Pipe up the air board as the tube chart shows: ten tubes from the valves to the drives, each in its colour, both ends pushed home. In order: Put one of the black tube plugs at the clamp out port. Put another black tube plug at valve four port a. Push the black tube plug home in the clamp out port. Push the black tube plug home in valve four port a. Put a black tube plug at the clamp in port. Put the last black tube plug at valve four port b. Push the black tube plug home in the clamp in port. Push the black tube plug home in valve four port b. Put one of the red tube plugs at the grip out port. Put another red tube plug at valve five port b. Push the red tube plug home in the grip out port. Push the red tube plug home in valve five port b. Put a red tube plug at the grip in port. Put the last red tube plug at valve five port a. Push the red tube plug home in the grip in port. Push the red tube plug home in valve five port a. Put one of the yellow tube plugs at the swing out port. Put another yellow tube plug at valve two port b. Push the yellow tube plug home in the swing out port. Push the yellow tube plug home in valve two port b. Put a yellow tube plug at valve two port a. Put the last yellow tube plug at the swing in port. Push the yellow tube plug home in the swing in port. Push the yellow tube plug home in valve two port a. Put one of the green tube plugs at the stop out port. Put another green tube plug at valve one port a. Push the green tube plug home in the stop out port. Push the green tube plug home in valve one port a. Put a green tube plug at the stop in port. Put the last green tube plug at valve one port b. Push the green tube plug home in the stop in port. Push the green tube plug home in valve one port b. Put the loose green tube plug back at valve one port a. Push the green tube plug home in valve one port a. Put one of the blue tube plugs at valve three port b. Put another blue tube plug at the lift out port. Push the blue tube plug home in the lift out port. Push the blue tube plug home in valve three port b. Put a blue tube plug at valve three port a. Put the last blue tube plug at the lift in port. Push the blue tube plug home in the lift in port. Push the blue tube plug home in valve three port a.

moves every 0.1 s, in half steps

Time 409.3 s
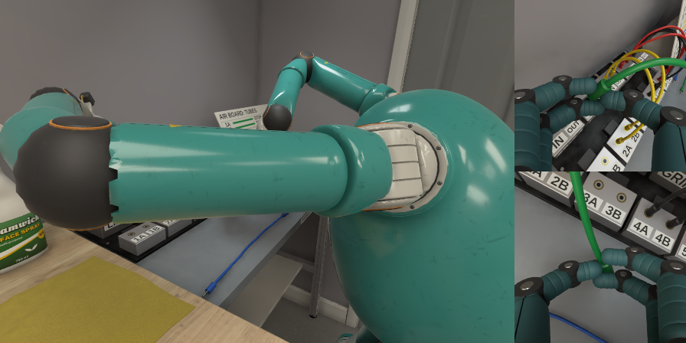C518 R485572437452587513500485599000t500493630i512509633m488500628e536490493 L418538417495548587597481516000t500508628i512489631m488498630e467516307

R527514528513486473500 L526446482484502503500
R527514528513486473500 L544460471474504505500
R527514528514486471500 L562476457462504507500t500487489i500518487
R527514528514488471500 L578492446453504510500t500486488i500519486m500497503e528440473
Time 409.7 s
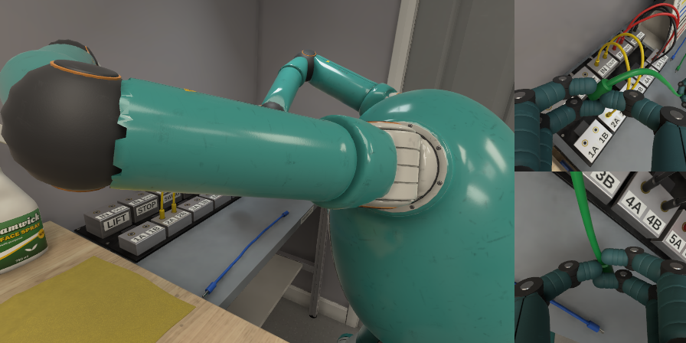C518 R490574443467593517488478597000t500493630i512509633m488500628e538489494 L427532411495563578598487517000t500508629i512489631m488498630e470505304

R526514526513488473500 L583508442449506511500t500485486i500520485m500499502e524450481
R527514528513486473500e499496498 L581524443445508510500e516462491
R527516528515486473500 L573546450443506510500m500498503
R524516526515486473500 L565564458443506510500
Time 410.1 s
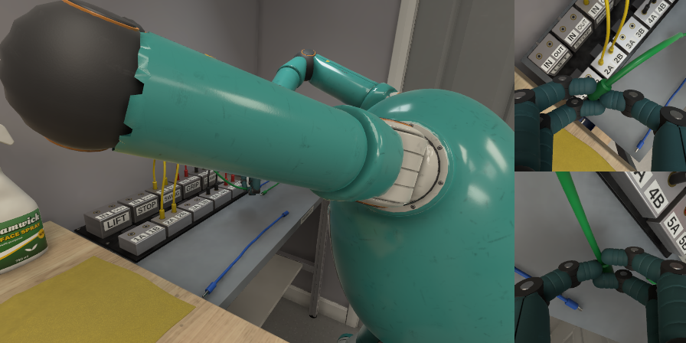C518 R497578449487596525471472592000t500493630i512509633m488500628e537489493 L446539397490590543599504515000t500508628i512489631m488498630e474497301

R524512526513486473500 L555580467443508510500
R527514528513488471500 L548594471443508510500
R525514528513488471500 L545600475445506510500
R524514526513486473500 L543602475445506512500e467510580
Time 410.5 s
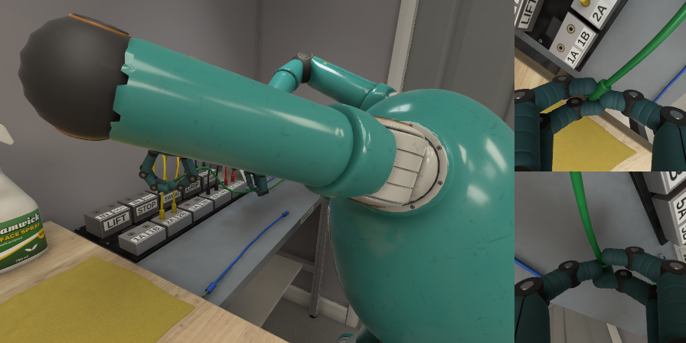C518 R503581455504594533456472585000t500493630i512509633m488500628e535490492 L456559390484599504599516506000t500508628i512489631m488498630e469497311

R526516524515486473500 L543604477445506512500e467514593
R526516524515486473500 L543600477445506512500
R523512522512488476500 L539590478451506510500
R520512519509490481500 L532576480460504507500
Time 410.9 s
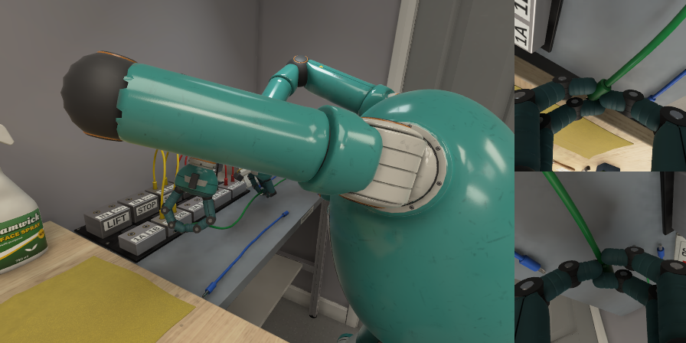C518 R508584460516590542444474578000t500493630i512509633m488500628e532493489 L464577385476593471597523494000t500508628i512489631m488498630e462502332

R512516513507494488500 L519554488476502505500t500486488i500519485m500496503
R506520505 L511538495488502501500t500489491i500517487m500494503
R502530501501498498500 L505538496492502502500
R503538503501498498500e487520491 L505546496492500502500
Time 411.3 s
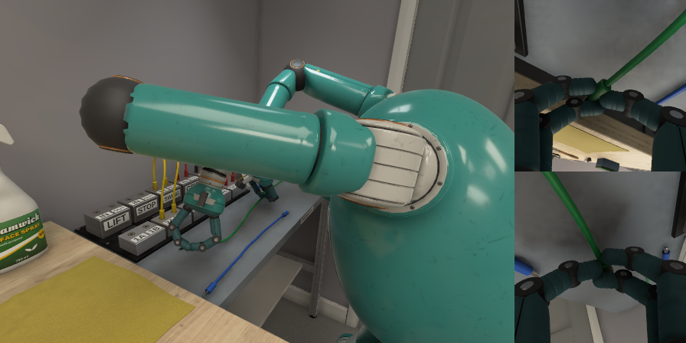C518 R511589462520587545439475576000t500493630i512509633m488500628e530497488 L467589383473587459596525490000t500508628i512488631m488498630e460509340

R503536503501498498500 L504544499m500494504
R502526501 L502534499498500501500
R502518499 L502524499
R499512498 L502514501t500492494i500514491m500496503
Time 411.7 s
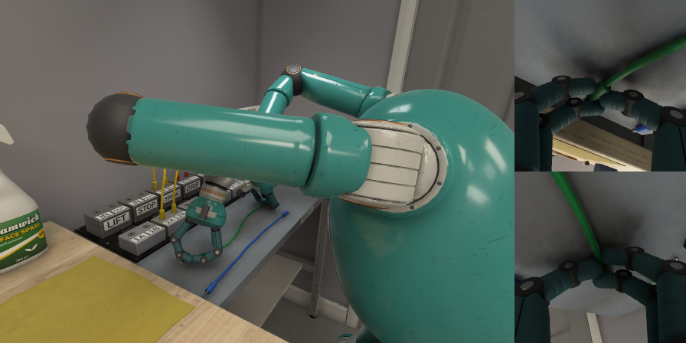C518 R511595462521586546439475575000t500493630i512509633m488500628e528500487 L467596382473586457596525489000t500508628i512488631m488498630e460514344

Rt500507494i500490493m500501499 Lt500497498i500505497m500499501
R500502500t500496498i500500496m500511502 L500502500t500501500i500499500m500499500
Rt500489500i500508497m500514502 Lt500502500i500498500m500497500
Rt500487502i500509498m500516503 Lt500503500i500497500m500496500
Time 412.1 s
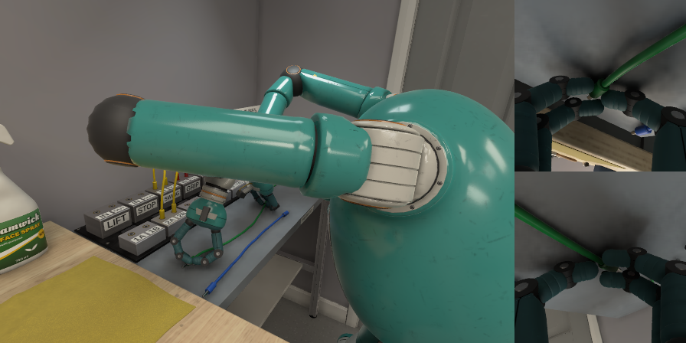C518 R511595462521587546439475575007t500487629i512512630m488509629e528501487 L467596382473586458596525489002t500510628i512486631m488496630e460514344

Rt500490501m500513502 Lt500504500i500497500m500495500
Rt500496500i500504501m500507501 Lt500509500i500493499m500488500
Rm500502500 Lt500507501i500496500m500489501
Li500499500
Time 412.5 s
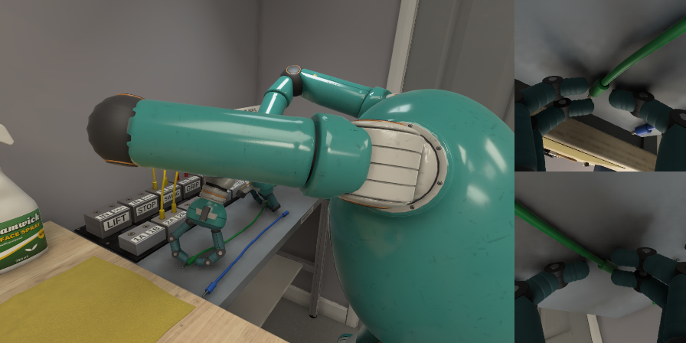C518 R511595462521587546439475575020t500481629i512518631m488518630e528501487 L467596382473586458596525489017t500518629i512481631m488485630e460514344

hold
Lm500498500
hold
Rt500501500
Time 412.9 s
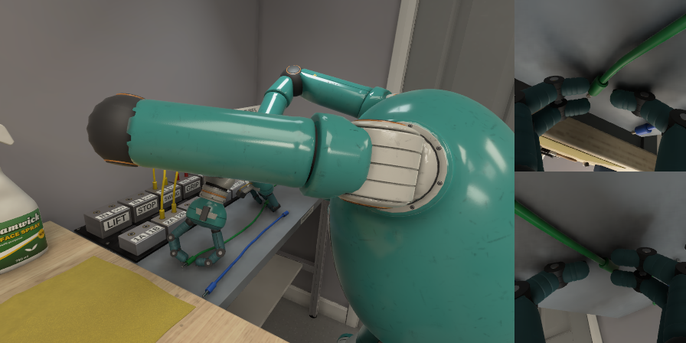C518 R511595462521587546439475575020t500481629i512518631m488517630e528501487 L467596382473586458596525489019t500518629i512482631m488483630e460514344

hold
hold
R500496500t500503499i500498499m500498499 L500496500i500501500m500501500
R500490500t500505498i500496498m500497499 L500490500m500501500
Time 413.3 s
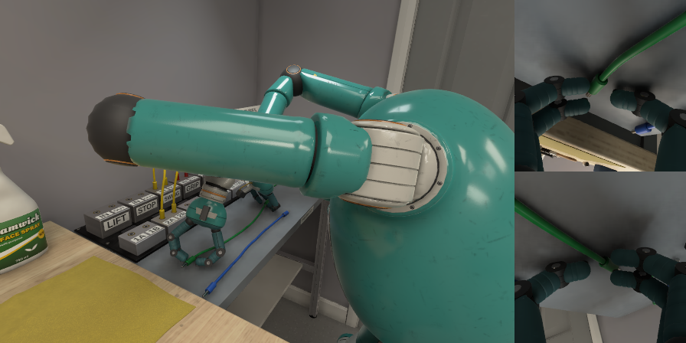C518 R511594462521587546439475575017t500483629i512517631m488517630e528501487 L467595382473586458596525489019t500518629i512482631m488483630e460514344

R500482500t500506497i500494497m500495498 L500482500t500497499i500502499m500502499
R500478500t500506497i500495498m500495498 L500478500t500495498i500504498m500503499
R500476500t500497502i500501501m500501501 L500476500t500499500i500501500m500501500
R500476500i500503502 L500476500m500500501
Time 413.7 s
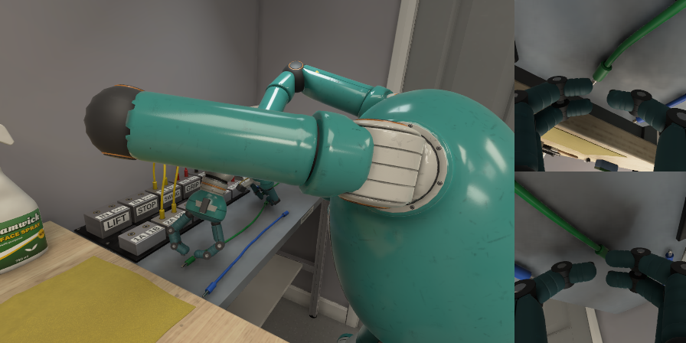C518 R511590462521587546439475575010t500486628i512514629m488514629e529498488 L467591382473586458596525489013t500515629i512485630m488485630e460511343

R500480500 L500482500m500499501
R500488500 L500488500
R500494500 L500494500
hold
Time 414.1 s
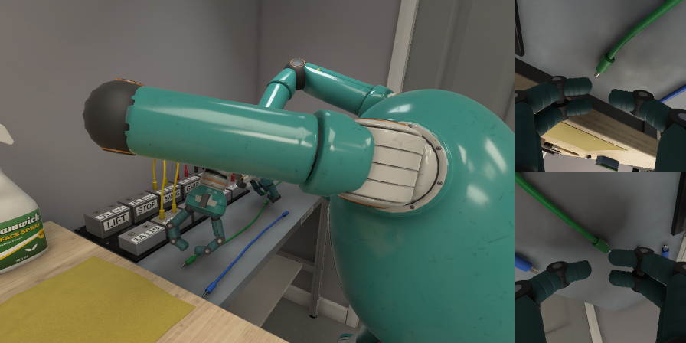C518 R511587462521587546439475575016t500483630i512516630m488516630e530496488 L467588382473586458596525489015t500517629i512484631m488484631e460510342

hold
hold
R501506504500494500500 L501506502e502496506
R503514510499486498500 L499514504
R506524515499478498500 L498522509500502500500
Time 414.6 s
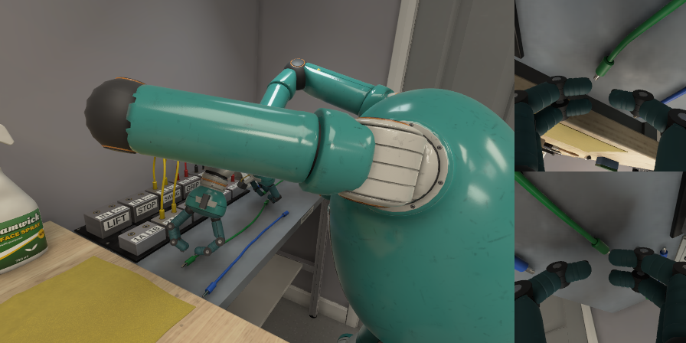C518 R511588463519586547435475572016t500483630i512516630m488516630e531496488 L467589383473586458596525489015t500517629i512484631m488484631e460509343

R507530517500474500500 L498530509
R505528511500480500500 L498528507
R504524505500490500500 L499524504
R501518502 L499516502
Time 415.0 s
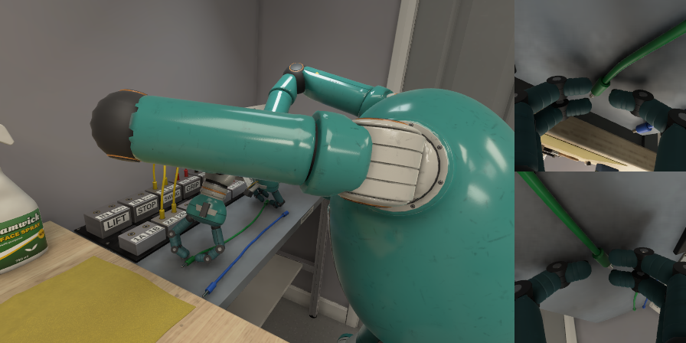C518 R512595465512586549426476562016t500483630i512516630m488516630e530499490 L467595384473586458596525488015t500517629i512484631m488484631e460513345

R498510501 L500508500
hold
hold
R500504500 Lt500501501
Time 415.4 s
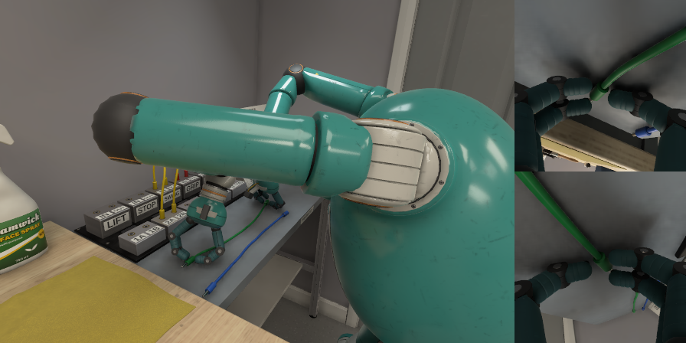C518 R512595465512586549425476562015t500483629i512516630m488516630e530500490 L467596385472586458596525488015t500516629i512484631m488484631e460514346

hold
Rt500499501 Lt500502501
R501502502
R501500504 L498500501t500502501
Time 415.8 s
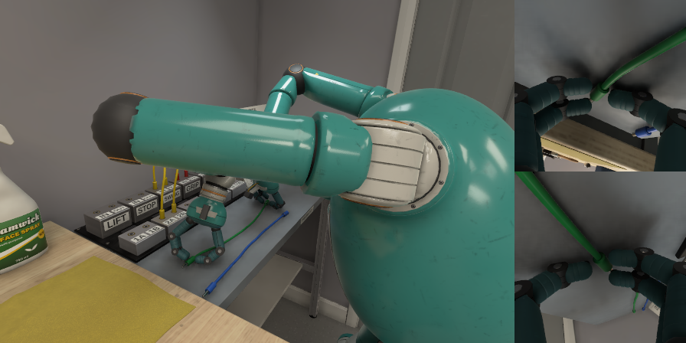C518 R512595465512587548425476562015t500484629i512516630m488516630e530500490 L467596385473587458596525488015t500516629i512484631m488484631e460514346

R501502504 L500502500
R501506504t500499501 L500506500
Lt500502502
hold
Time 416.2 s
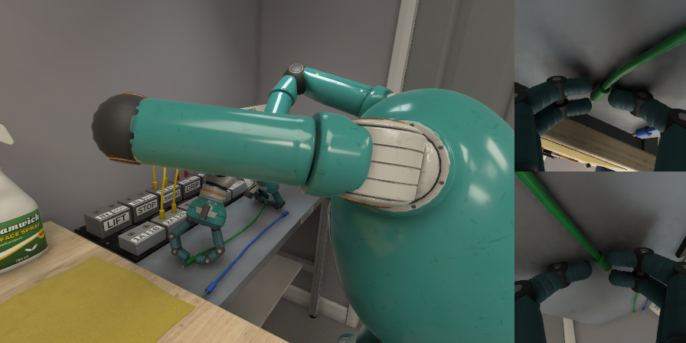C518 R512595466512587548425476562015t500483629i512516630m488516630e531500490 L467596385473587458596525488015t500516629i512484631m488484631e460514346

Rt500504501i500495500m500495500 Lt500496501i500505500m500505500
hold
Rt500505500i500495500m500501500 Lt500496501i500505500m500505500
Rt500504500i500495500m500502501 Lt500501500i500505500m500499500
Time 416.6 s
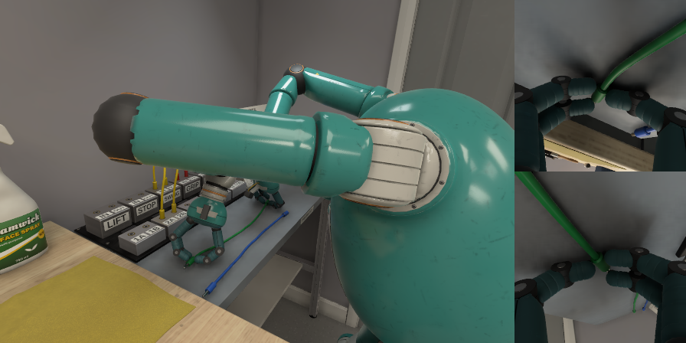C518 R512595466512587548425476562009t500487630i512512630m488513630e531500490 L467596385473587458596524488009t500513629i512488631m488487631e460514346

Rt500504500i500495500 Li500505500
Rt500501499i500498499m500498500 Lt500501500i500501500m500501499
Rt500501498i500497498m500496499 Lt500497499i500501499m500504498
Rt500503497i500495497m500495498
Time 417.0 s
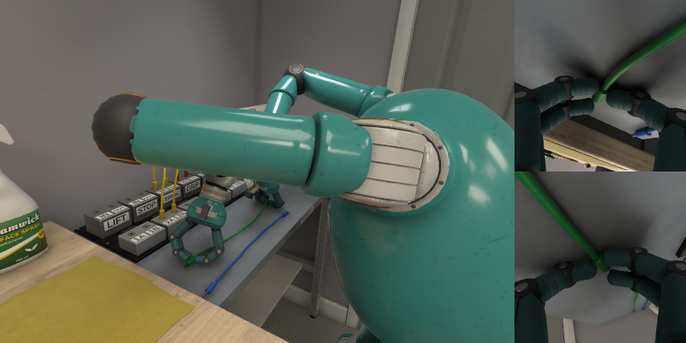C518 R512596466512587549426475562007t500488629i512511631m488514630e531500490 L467596385473587458596525488008t500514629i512490630m488488630e460514346

Rt500504498i500495498 Lm500503499
Rm500496498
hold
Rt500506497i500494498m500495498
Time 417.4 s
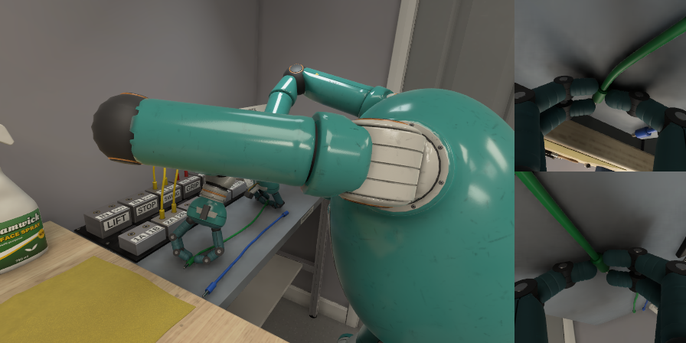C518 R512596466512587549426476562007t500488629i512511630m488513630e531500490 L467596385473587458596525488007t500513629i512490630m488488630e460514346

hold
hold
Rt500507496i500493497m500494497
hold
R500502500t500508495i500492496m500493497 L499502498
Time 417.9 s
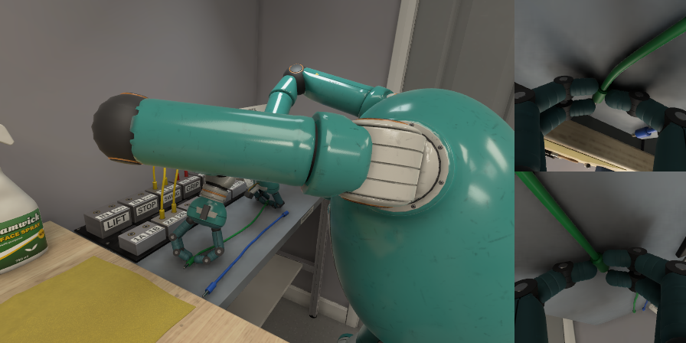C518 R512596466512587549426475562006t500488629i512510630m488513630e531500490 L467596385473587458596525488007t500513629i512490630m488488630e460514346

R500496500 L500496500
R499484498t500509495 L500484500
R497470497t500510494i500491496m500492496 L501470502t500496499i500503499m500503499
R499460496i500491495 L501460504t500496498m500503499
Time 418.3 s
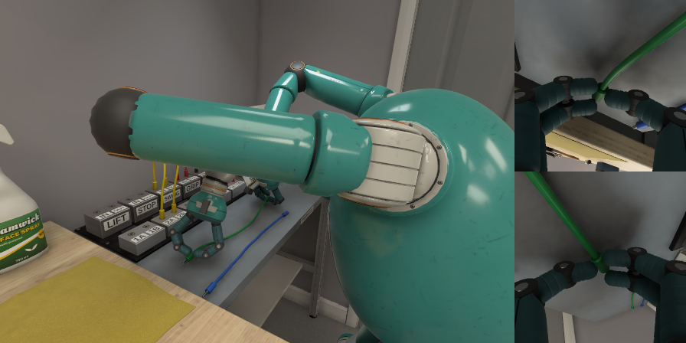C518 R512591466512586549426475562005t500489629i512510631m488511630e531498491 L467592385472586458596525488005t500512629i512489631m488490629e460512345

R499458496t500511493i500489494m500492496 L504458505t500495497i500505498
R499464496 L504464505t500495497i500506497
R499474496e505478494 L503474503t500494497i500507497m500502500
R499486496 L501484502
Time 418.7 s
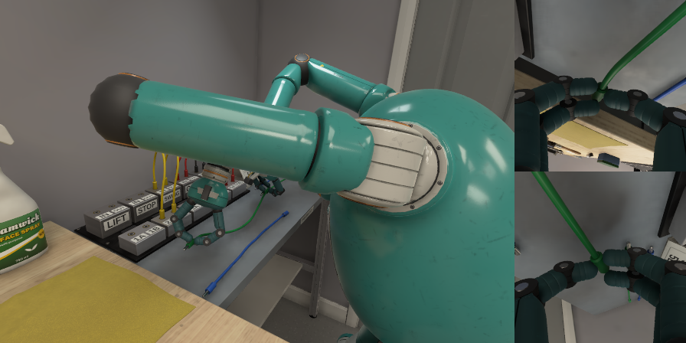C518 R512585465512587549426475562005t500489629i512510631m488511630e533492490 L468585386472586458596525488004t500512629i512489631m488492629e461508345

R499494498 Lt500493496i500508496m500503499
Lt500493496i500509496m500503499
Lt500492495i500510495m500503499
Li500511495
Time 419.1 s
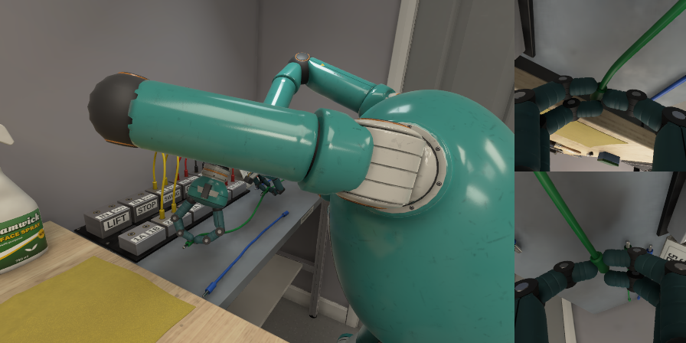C518 R512584465512587549426475562005t500489629i512510631m488511630e534491490 L468584386472586458596525488001t500511630i512489631m488496628e460508345

L500500500t500491494i500512494m500502500
Lt500490494
Li500513493m500503499
Lt500489493i500514493
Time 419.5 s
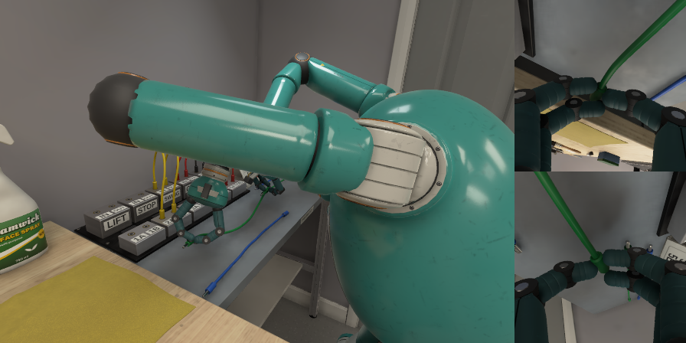C518 R512584465512587549426475562005t500489629i512510631m488511630e534491490 L468584386472586458596525488000t500511630i512489632m488498627e460508345

L500500500i500515492m500503498
Lt500492495i500512494m500499500
Lt500491494i500513493m500500501
Lt500492495i500512494m500499501
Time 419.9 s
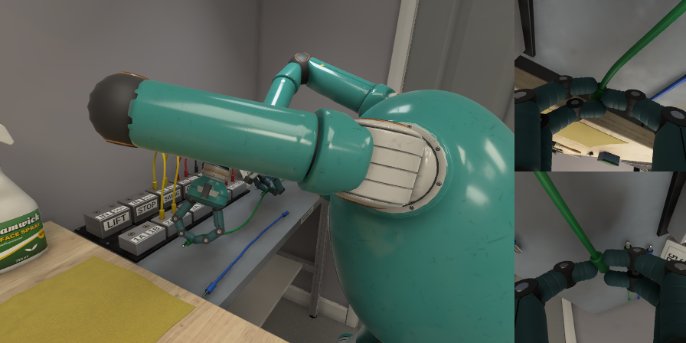C518 R512584465512587549426475562005t500489629i512510631m488511630e533491490 L468584386472586458596525488000t500510630i512489632m488499627e460508345

Li500513493m500501500
L500500500t500490493i500514492m500501499
Lt500488492i500515491m500503499
R500502500 L500502500m500502499
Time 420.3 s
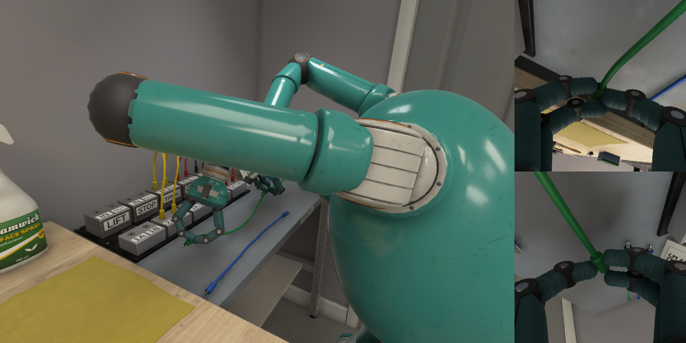C518 R512584465512587549426475562005t500489629i512510631m488511630e533491490 L468584386472586458596525488000t500510630i512489632m488500627e460508345

R500506500 L499506498t500489493i500515492
R500510500 L499510498i500515491
R500510500 L498510499t500488492i500516491m500502499e501498502
R500508500 L498508499t500491494i500514492m500499500
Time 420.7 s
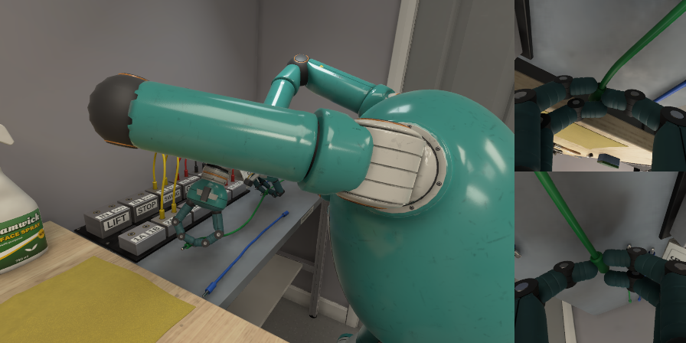C518 R512586465512586549426475562005t500489629i512510631m488511630e533493490 L467586385472586458596525489000t500510630i512489632m488500627e460508345

R500506500 L499506498t500492495i500513493m500499501
hold
R500502500 L500502500t500490494i500514492m500501500
Lt500489492i500516491m500502499
Lt500488491i500516490m500503498
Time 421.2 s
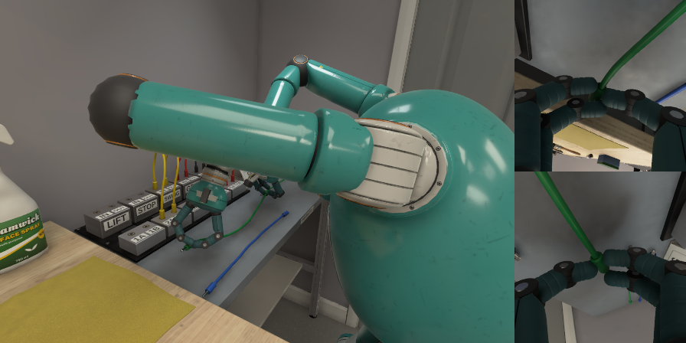C518 R512586465512586549426475562005t500489629i512510631m488511630e533493490 L467587385472586458596525488000t500510630i512489632m488499627e460508345

L500502500
L500508500500496500500
L500516500500494500500t500491494i500514492m500499500
L502522499500492500500t500492495i500513493m500499501
